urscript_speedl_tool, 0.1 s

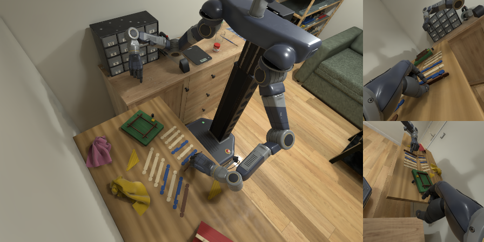R -180 771 835, 4 99 -15, 23 -16 -96, 21, tips 15 22 124, 15 72 126, 6 43 74, -10 40 66, -21 39 60. L 137 883 378, -37 87 33, 70 50 -52, 0, tips 15 -35 124, 16 -57 126, 6 -43 71, -10 -41 63, -21 -39 57. Base. Camera 904, 7 82 57, 100 -8 0

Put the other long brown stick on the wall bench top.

speedl(in_tool([0.000, 0.000, 0.000, 0.00, 0.00, 0.00]), a=5) # right
rq_move(200) # right
set_thumb([0.000, 0.000, 0.000]) # right
set_index([0.000, 0.000, 0.000]) # right
set_middle([0.000, 0.000, 0.000]) # right
set_ring([0.000, 0.000, 0.000]) # right
set_little([0.000, 0.000, 0.000]) # right
speedl(in_tool([0.000, 0.000, 0.000, 0.00, 0.00, 0.00]), a=5) # left
rq_move(223) # left
set_thumb([-0.001, 0.022, 0.000]) # left
set_index([0.000, -0.024, 0.000]) # left
set_middle([0.001, -0.001, 0.014]) # left
set_ring([0.000, 0.000, 0.010]) # left
set_little([0.000, 0.000, 0.000]) # left
set_base([0.000, 0.000, 0.00])
